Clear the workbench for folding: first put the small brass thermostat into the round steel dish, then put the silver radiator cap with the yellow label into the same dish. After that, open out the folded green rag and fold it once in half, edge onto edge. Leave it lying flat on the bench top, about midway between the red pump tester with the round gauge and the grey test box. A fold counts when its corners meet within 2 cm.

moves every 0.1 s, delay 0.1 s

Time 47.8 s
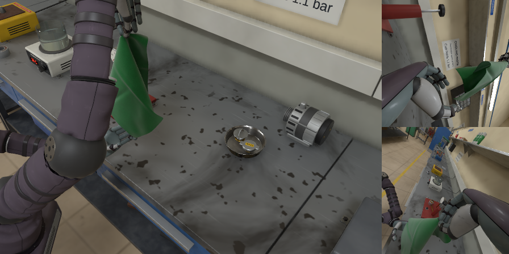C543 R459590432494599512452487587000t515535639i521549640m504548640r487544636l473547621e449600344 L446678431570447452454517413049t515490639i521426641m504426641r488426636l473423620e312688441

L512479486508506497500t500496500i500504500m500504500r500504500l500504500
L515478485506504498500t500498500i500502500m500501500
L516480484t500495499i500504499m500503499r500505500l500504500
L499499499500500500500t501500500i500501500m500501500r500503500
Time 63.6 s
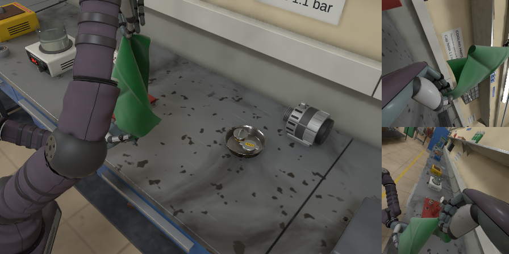C543 R462591431489599511455486588000t515535639i521549640m504548640r487544636l473547621e449601345 L451667425579465449449510414000t514466640i521455642m504455641r487457636l473456621e309674445

R529509490496508512500 L471474524515511513500
R530512489496509514500 L470472526517512514500
R529515488496509514500 L471469527517512515500
R528518487496509515500 L472468526518512515500
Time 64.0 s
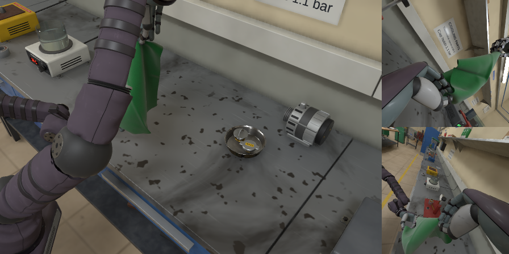C543 R471594428476597508466484593000t515535639i521549640m504548640r487544636l473547621e451603346 L441660433575486435437516424000t514466640i521455642m504455641r487457636l473456621e299648446

R524520486497509515500 L473465524518510515500
R522522486497509515500 L473463522519509515500
R520526484498509515500 L474462521520507515500
R519531483498509516500 L475461521521507515500
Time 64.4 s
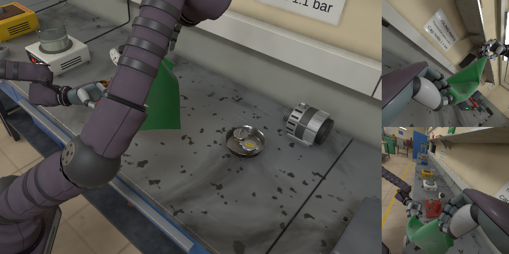C543 R478601424460591508479482596000t515535639i521549640m504548640r487544636l473547621e455608342 L433650441567513427426520435000t514466640i521455642m504455641r487457636l473456621e298618435

R519536482498509516500 L477460521521506515500
R518538482498508517500e513529476 L480459520521506515500
R516541484498508516500e512530476 L482460518521506514500
R513542487498508516500 L484462516522506514500
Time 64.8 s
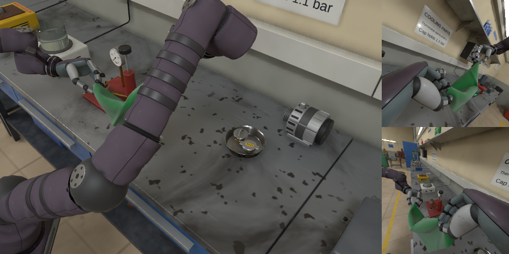C543 R484613419444582511492482598000t515535639i521549640m504548640r487544636l473547621e459616334 L426638448558540429419522446000t514466640i521455642m504455641r487457636l473456621e301602422

R508543491498507516500 L487465513522505513500
R502542494498506516500 L490467510522503513500
R496542498498505515500 L493468508523502512500
R490541501498504515500 L495467506524500511500
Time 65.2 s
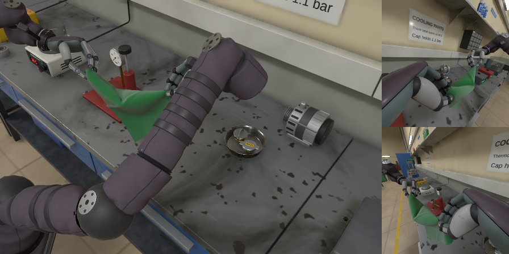C543 R485627417431571513502483599000t515535639i521549640m504548640r487544636l473547621e461625327 L422629452547565440413521455000t514466640i521455642m504455641r487457636l473456621e306596414

R482541504499503514500 L496467505524500510500
R474542506499502514500 L496468504524499509500
R469542508499502514500 L497469502524499509500
R466542510498502514500 L497471501524499509500
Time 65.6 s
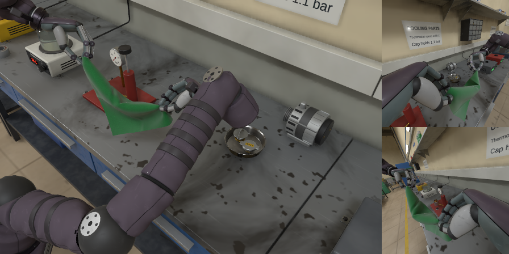C543 R477641419420559514507486599000t515535639i521549640m504548640r487544636l473547621e460632320 L421620455539583461411523461000t514466640i521455642m504455641r487457636l473456621e309591406

R466541511498502514500 L498473498524499510500
R466540512499502514500 L499476497524499510500
R467538513499502514500e502524490 L500479497525498509500
R467536515499502513500 L500482497525497508500
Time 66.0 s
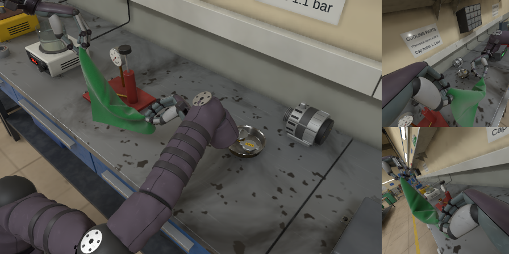C543 R466654423412545515511489599000t515535639i521549640m504548640r487544636l473547621e460639315 L420612456530594485409524466000t514466640i521455642m504455641r487457636l473456621e312587398

R465535519499502512500 L500484497525497508500
R464534522500502511500 L500486496524497508500
R465530523500501511500 L501489496523497507500
R467526522500501510500 L501492496521497506500
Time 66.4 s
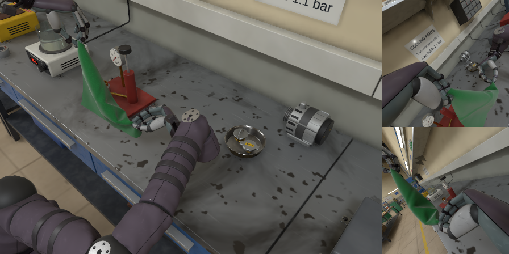C543 R455664431407533516514491599000t515535639i521549640m504548640r487544636l473547621e462646315 L420608456521597513408524470000t514466640i521455642m504455641r487457636l473456621e313583389

R472521519500501508500 L501495496518497505500
R478517516500501506500 L501497497514498504500
R485511510 L500498498509498503500
L499499499505499501500
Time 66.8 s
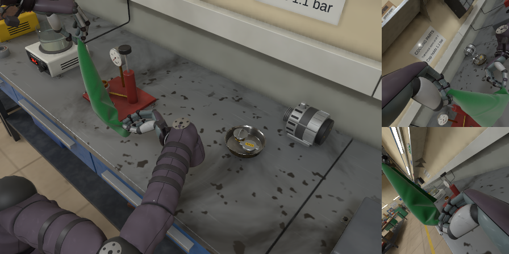C543 R447670436405525517515492599000t515535639i521549640m504548640r487544636l473547621e464650317 L421606456516594530408525471000t514466640i521455642m504455641r487457636l473456621e313581382

L499499499
hold
hold
hold
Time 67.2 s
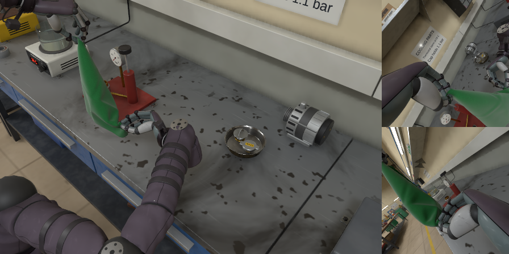C543 R446671437405525517516492598000t515535639i521549640m504548640r487544636l473547621e464650317 L421606456516593532408526472000t514466640i521455642m504455641r487457636l473456621e313580382

hold
hold
L498500500
hold
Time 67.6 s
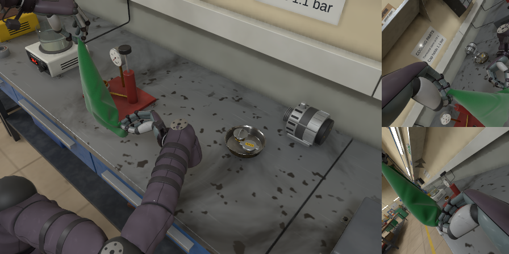C543 R447671437405525517516492598000t515535639i521549640m504548640r487544636l473547621e464650317 L421606456516593532408526472000t514466640i521455642m504455641r487457636l473456621e313580382

R499499500
hold
hold
hold
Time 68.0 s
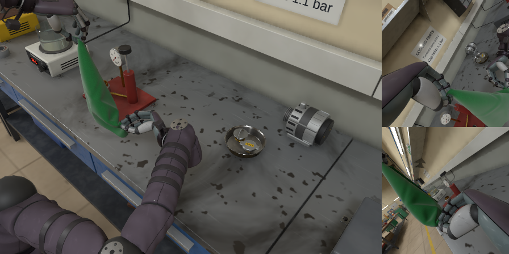C543 R447671437405525517516492598000t515535639i521549640m504548640r487544636l473547621e464650317 L421607457516593532408526472000t514466640i521455642m504455641r487457636l473456621e313580382

hold
hold
hold
hold
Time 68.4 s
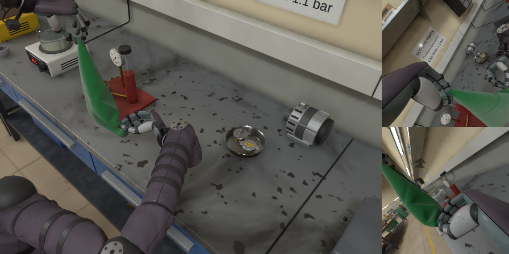C543 R447671437405525517516492598000t515535639i521549640m504548640r487544636l473547621e464650317 L421607457516593532408526472000t514466640i521455642m504455641r487457636l473456621e313580382

hold
hold
hold
hold
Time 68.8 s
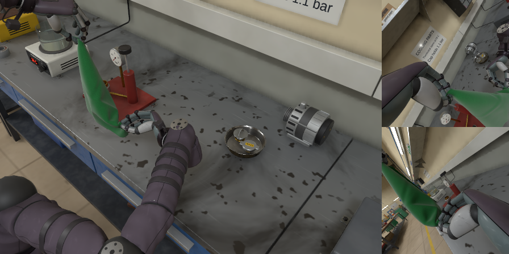C543 R447671437405525517516492598000t515535639i521549640m504548640r487544636l473547621e464650317 L421607457516593532408526472000t514466640i521455642m504455641r487457636l473456621e313580382

hold
hold
hold
Rt501502500r500501500l500501500
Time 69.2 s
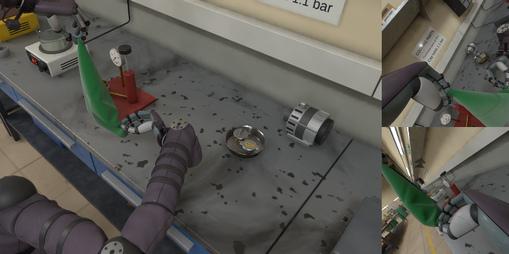C543 R447671437405525517516492598000t515535639i521549640m504548640r487544636l473547621e464650317 L421607457516593532408526472000t514466640i521455642m504455641r487457636l473456621e313580382

Rt500494501i501506501m499508501r499510501l499509501
Rt500480501i501520501m500515500r499524501l499524501
Rt500472501i500521501m500527500r500526500l500528500
Ri500521500r501517499
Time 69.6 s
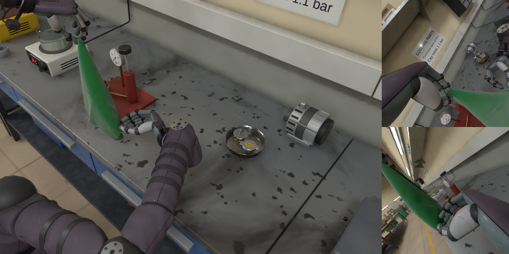C543 R447671437405525517516492598032t515518640i521566641m504564640r486565637l472568622e464650317 L421607457516593532408526472000t514466640i521455642m504455641r487457636l473456621e313580382

Rm500514500r501511499l501510499
Rr501508499l500506499
hold
hold
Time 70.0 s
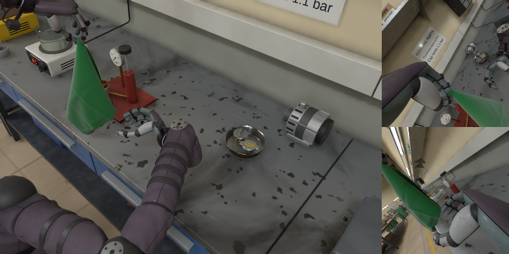C543 R447671437405525517516492598055t515507640i521577641m504578640r488578636l472580620e464650317 L421607457516593532408526472000t514466640i521455642m504455641r487457636l473456621e313580382

R501499499
R504498499
R511495497
R518492496 L499499500
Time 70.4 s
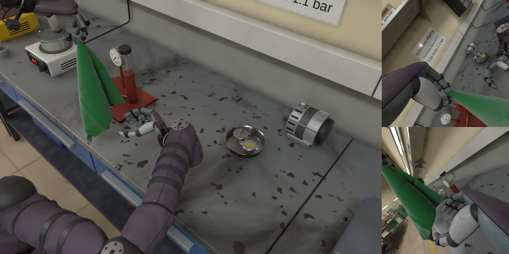C543 R448670437405525517516492598055t515507640i521577641m504578640r488578636l472581620e464650317 L421607457516593532408526472000t514466640i521455642m504455641r487457636l473456621e313580382

R525489495
R529487495
R528488495
R523491495
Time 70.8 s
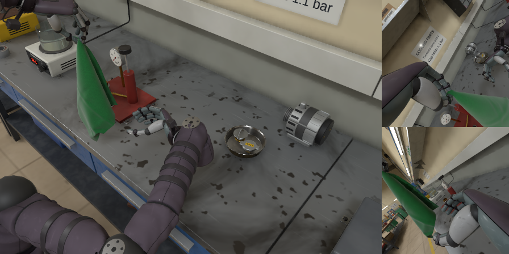C543 R457667435405525517516492598055t515507640i521577641m504578640r488578636l472581620e465650319 L421607457516593532408526472000t514466640i521455642m504455641r487457636l473456621e313581382

R514494496
R506497498
hold
hold
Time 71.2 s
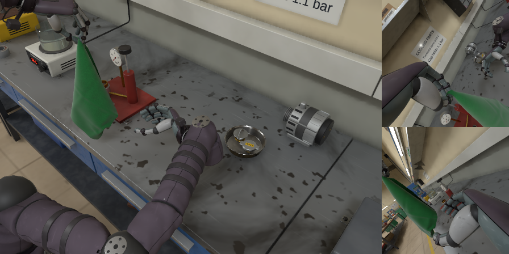C543 R461666434405525517516492598055t515507640i521577641m504578640r488578636l472581620e465650320 L421607457516593532408526472000t514466640i521455642m504455641r487457636l473456621e313580382

hold
hold
hold
hold
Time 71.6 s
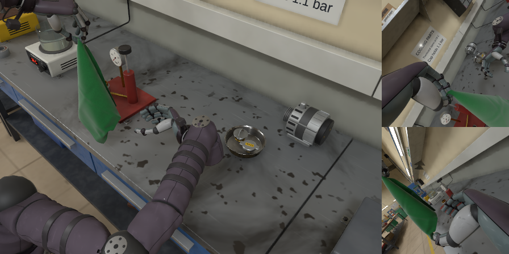C543 R461666434405525517516492598055t515507640i521577641m504578640r488578636l472581620e465650320 L421607457516593532408526472000t514466640i521455642m504455641r487457636l473456621e313580382

R499500500
hold
hold
R499499500
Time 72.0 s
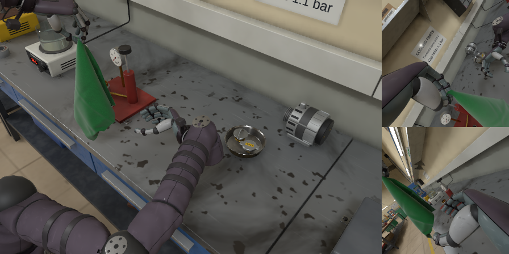C543 R461666434405525517516492598055t515507640i521577641m504578640r488578636l472581620e465650320 L421607457516593532408526472000t514466640i521455642m504455641r487457636l473456621e313581382

hold
hold
hold
hold
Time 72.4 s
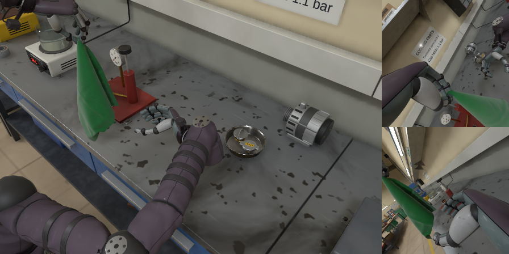C543 R461666434405525517516492598055t515507640i521577641m504578640r488578636l472581620e465650320 L421607457516593532408526472000t514466640i521455642m504455641r487457636l473456621e313581382

hold
hold
hold
hold
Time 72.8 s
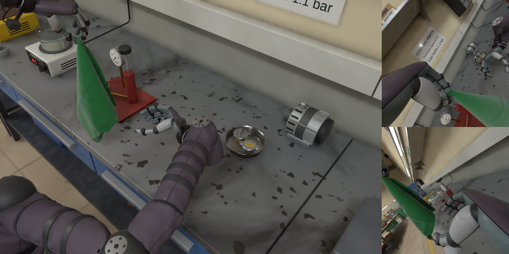C543 R461666434405525517516492598055t515507640i521577641m504578640r488578636l472581620e465650320 L421607457516593532408526472000t514466640i521455642m504455641r487457636l473456621e313581382

hold
hold
hold
hold
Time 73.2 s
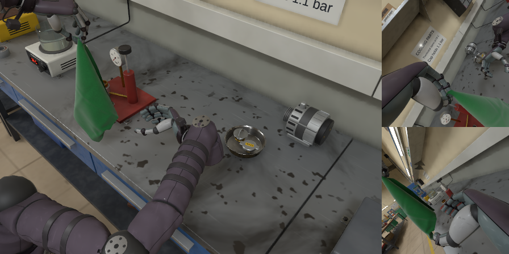C543 R461666434405525517516492598055t515507640i521577641m504578640r488578636l472581620e465650320 L421607457516593532408526472000t514466640i521455642m504455641r487457636l473456621e313581382

hold
hold
hold
hold
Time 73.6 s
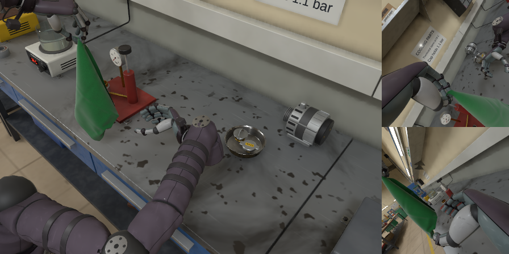C543 R461666434405525517516492598055t515507640i521577641m504578640r488578636l472581620e465650320 L421607457516593532408526472000t514466640i521455642m504455641r487457636l473456621e313581382

hold
hold
hold
hold
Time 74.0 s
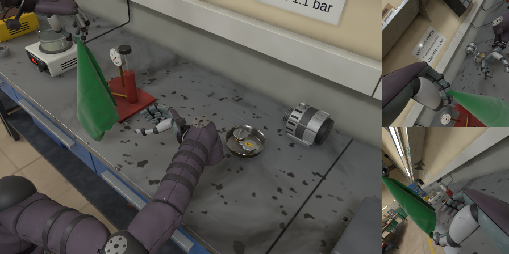C543 R461666434405525517516492598055t515507640i521577641m504578640r488578636l472581620e465650320 L421607457516593532408526472000t514466640i521455642m504455641r487457636l473456621e313581382

hold
hold
hold
hold
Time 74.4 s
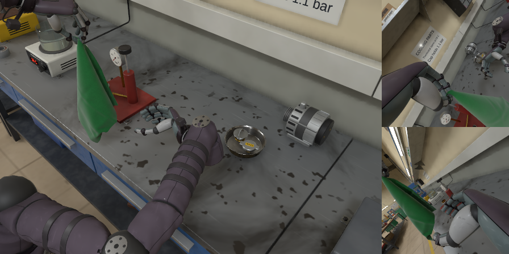C543 R461666434405525517516492598055t515507640i521577641m504578640r488578636l472581620e465650320 L421607457516593532408526472000t514466640i521455642m504455641r487457636l473456621e313581382

hold
hold
hold
hold
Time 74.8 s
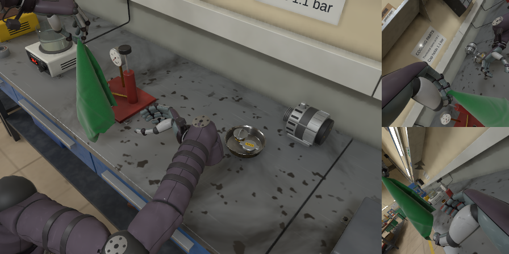C543 R461666434405525517516492598055t515507640i521577641m504578640r488578636l472581620e465650320 L421607457516593532408526472000t514466640i521455642m504455641r487457636l473456621e313581382

hold
hold
hold
hold
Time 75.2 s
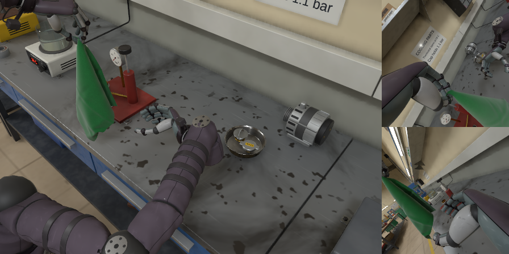C543 R461666434405525517516492598055t515507640i521577641m504578640r488578636l472581620e465650320 L421607457516593532408526472000t514466640i521455642m504455641r487457636l473456621e313581382

hold
hold
hold
hold
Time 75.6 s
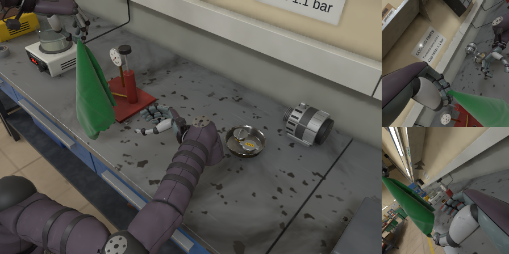C543 R461666434405525517516492598055t515507640i521577641m504578640r488578636l472581620e465650320 L421607457516593532408526472000t514466640i521455642m504455641r487457636l473456621e313581382

hold
hold
hold
hold
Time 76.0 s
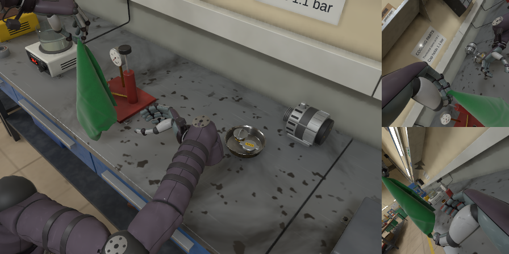C543 R461666434405525517516492598055t515507640i521577641m504578640r488578636l472581620e465650320 L421607457516593532408526472000t514466640i521455642m504455641r487457636l473456621e313581382

hold
hold
hold
hold
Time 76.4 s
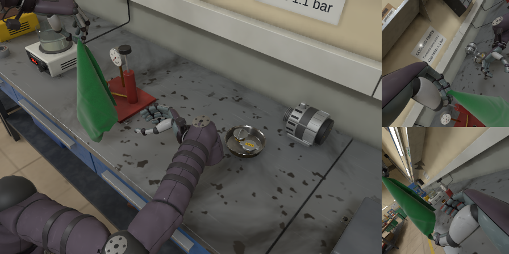C543 R461666434405525517516492598055t515507640i521577641m504578640r488578636l472581620e465650320 L421607457516593532408526472000t514466640i521455642m504455641r487457636l473456621e313581382

hold
hold
hold
hold
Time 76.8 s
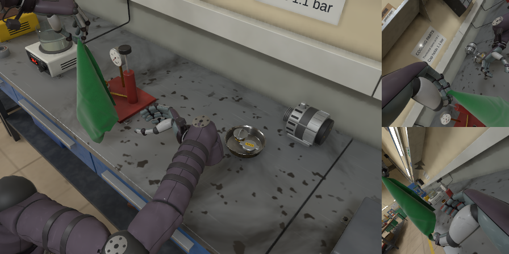C543 R461666434405525517516492598055t515507640i521577641m504578640r488578636l472581620e465650320 L421607457516593532408526472000t514466640i521455642m504455641r487457636l473456621e313581382

hold
hold
hold
hold
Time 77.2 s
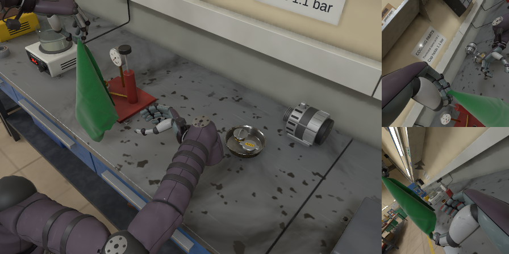C543 R461666434405525517516492598055t515507640i521577641m504578640r488578636l472581620e465650320 L421607457516593532408526472000t514466640i521455642m504455641r487457636l473456621e313581382

hold
hold
hold
hold
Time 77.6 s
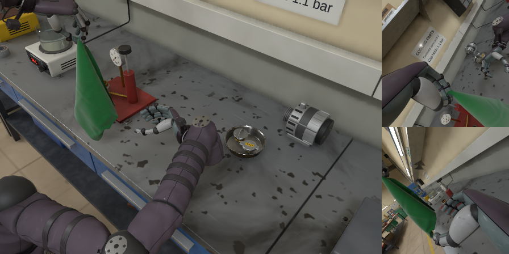C543 R461666434405525517516492598055t515507640i521577641m504578640r488578636l472581620e465650320 L421607457516593532408526472000t514466640i521455642m504455641r487457636l473456621e313581382

hold
hold
hold
hold
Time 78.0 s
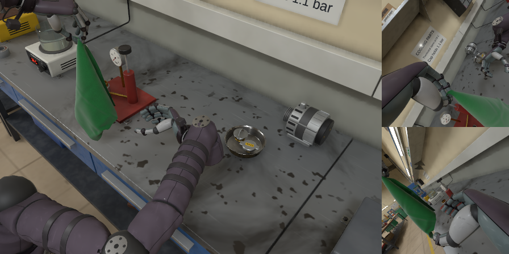C543 R461666434405525517516492598055t515507640i521577641m504578640r488578636l472581620e465650320 L421607457516593532408526472000t514466640i521455642m504455641r487457636l473456621e313581382

hold
hold
hold
hold
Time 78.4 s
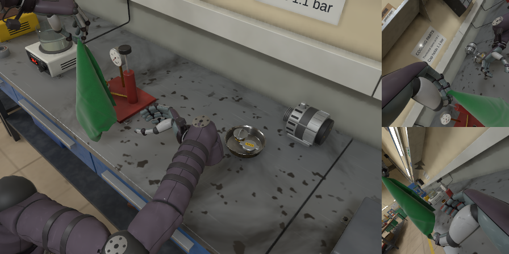C543 R461666434405525517516492598055t515507640i521577641m504578640r488578636l472581620e465650320 L421607457516593532408526472000t514466640i521455642m504455641r487457636l473456621e313581382

hold
hold
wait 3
R495498508499500501500t500502500i500499500r500498500l500498500
R490497517t500504500i500496500m500495500r500495500l500495500
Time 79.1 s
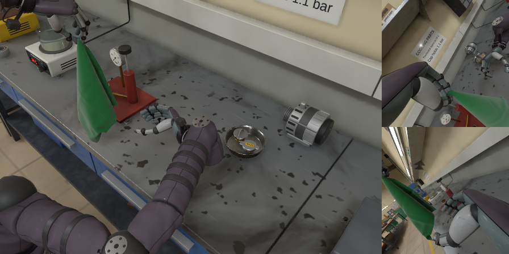C543 R461666434405525517516492598055t515507640i521577641m504578640r488578636l472581620e466650320 L421607457516593532408526472000t514466640i521455642m504455641r487457636l473456621e313581382

R483496528498499500500t500505500i499497500m500499500
R478496535498499500500i500495500m500496500r500496500l500495500e511497524
R475495540m500496500r500497500
R475495540499499500500i500495500m500495500r500496500l500496500
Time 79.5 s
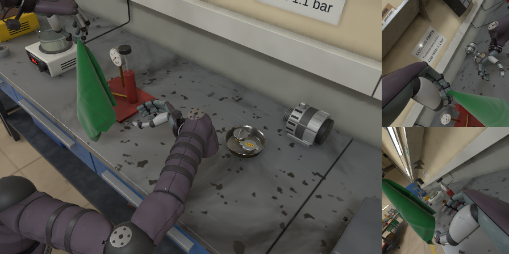C543 R456665444404524516515495599046t515512640i521572641m504574640r488573636l472575620e469648327 L421607457516593532408526472000t514466640i521455642m504455641r487457636l473456621e313580382

R476496536499500500500t500501500m500495500
R477498530499500500500t500502500i500497500m500496500r499497500l500497500
R480501523t500504500
R484502518t500504499i500497499r500499500
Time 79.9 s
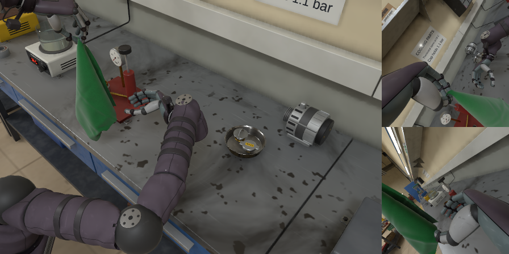C543 R449664455404524514514496599040t515513640i521568641m504568640r487569636l472571620e472646335 L421607457516593532408526472000t514466640i521455642m504455641r487457636l473456621e313580382

R490501511t500502500i500499500
hold
Ri500501500
hold
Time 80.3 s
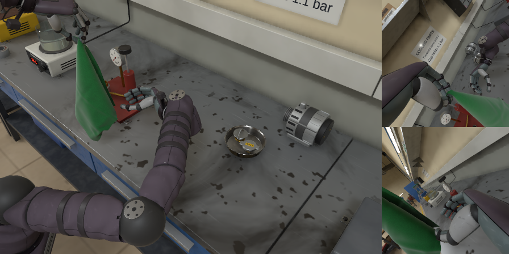C543 R446665459404524515514496599036t515516640i521567641m504567640r488568636l472571620e472646337 L421607457516593532408526472000t514466640i521455642m504455641r487457636l473456621e313580382

hold
hold
hold
hold
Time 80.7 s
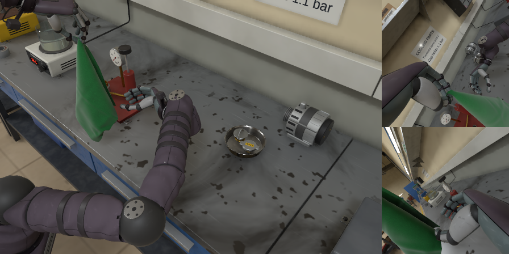C543 R446665459404524515514496599036t515516640i521567640m504567640r488568636l472571620e472646337 L421607457516593532408526472000t514466640i521455642m504455641r487457636l473456621e313581382

hold
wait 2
R491501502t500503500i500499500m500499500r500499500l500499500
R483504504t500508499i500497500m500498500r500498500l500498500
R476506506t500502500i500499500m500499500r500498500
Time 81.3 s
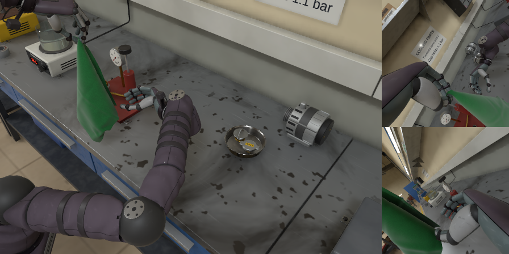C543 R445665460404524515514496599034t515518640i521567640m504567640r488568636l472570620e472646337 L421607457516593532408526472000t514466640i521455642m504455641r487457636l473456621e313581382

R474506506t500505499i500497500m500498500r500498500l500498500
R475506505t500498500i500499500
R479505504
R486503502
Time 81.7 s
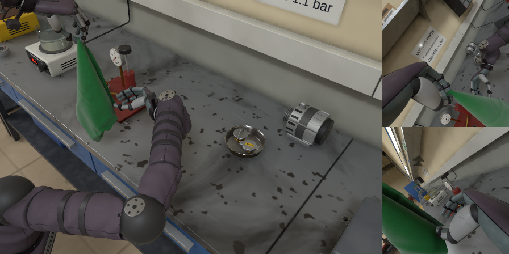C543 R437667462404524515514496599028t515521639i521564640m504565640r488566636l472568620e473646338 L421607457516593532408526472000t514466640i521455642m504455641r487457636l473456621e313581382

hold
hold
R498499499t500504500i500496500m500495500r500496500l500495500
hold
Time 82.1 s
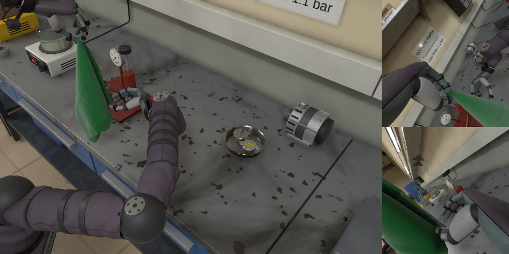C543 R434668462404524515514496599029t515520639i521564640m504564640r488565636l472568620e473646338 L421607457516593532408526472000t514466640i521455642m504455641r487457636l473456621e313581382

Rt500504500i500496500m500495500r500496500l500495500
Rt500504500i500496500m500495500r500496500l500496500
Ri500496500m500495500r500496500l500496500
Rt500504500i500496500m500495500r500496500l500496500
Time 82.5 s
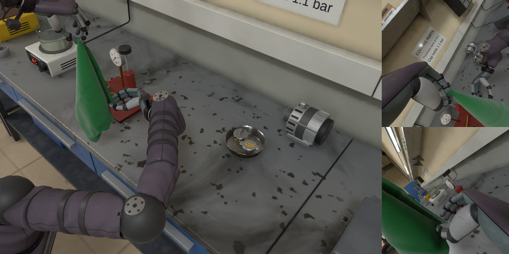C543 R434668462404524515514496599018t515525639i521558640m504557641r488560636l472561620e473646338 L421607457516593532408526472000t514466640i521455642m504455641r487457636l473456621e313581382

Rt500504500i500496500m500495500r500496500l500496500
Rt500504500i500496500m500495500r500496500l500496500
Rt500504500i500495500m500495500r500496500l500496500
Rt500504500i500495500m500495500r500496500l500496500
